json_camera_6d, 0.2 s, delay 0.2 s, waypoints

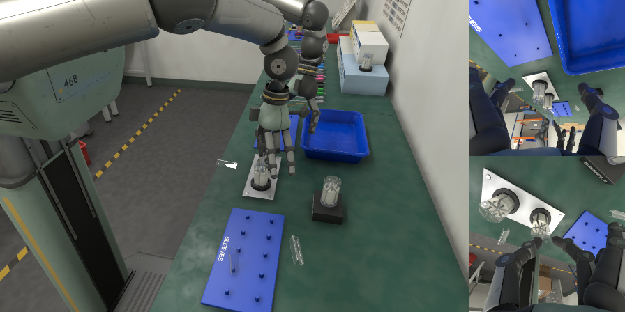R 80 -4 770, -9 85 52, 34 51 -79, 15, tips 0 -17 145, 23 96 135, 0 16 147, -23 95 136. L 184 -103 932, -20 93 30, 80 33 -50, 105, tips 0 62 145, 23 -102 129, 0 -61 147, -23 -102 129. Base. Camera 568, -3 -81 -58
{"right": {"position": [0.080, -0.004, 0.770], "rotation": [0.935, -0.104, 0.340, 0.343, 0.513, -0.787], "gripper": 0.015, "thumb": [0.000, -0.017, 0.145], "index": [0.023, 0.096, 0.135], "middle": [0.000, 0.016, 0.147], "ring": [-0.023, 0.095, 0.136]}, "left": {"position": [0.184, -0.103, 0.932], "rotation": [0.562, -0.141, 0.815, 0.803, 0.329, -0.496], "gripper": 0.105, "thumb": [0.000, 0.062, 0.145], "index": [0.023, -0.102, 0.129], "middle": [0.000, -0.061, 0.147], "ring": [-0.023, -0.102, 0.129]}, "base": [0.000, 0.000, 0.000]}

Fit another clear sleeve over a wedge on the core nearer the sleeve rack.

{"right": {"position": [0.078, -0.002, 0.773], "rotation": [0.940, -0.134, 0.314, 0.339, 0.475, -0.812], "gripper": 0.000, "thumb": [0.000, -0.015, 0.144], "index": [0.023, 0.096, 0.134], "middle": [0.000, 0.012, 0.146], "ring": [-0.023, 0.099, 0.132]}, "left": {"position": [0.184, -0.103, 0.932], "rotation": [0.562, -0.142, 0.815, 0.803, 0.329, -0.496], "gripper": 0.106, "thumb": [0.000, 0.063, 0.145], "index": [0.023, -0.102, 0.129], "middle": [0.000, -0.061, 0.147], "ring": [-0.023, -0.102, 0.129]}, "base": [0.000, 0.000, 0.000]}
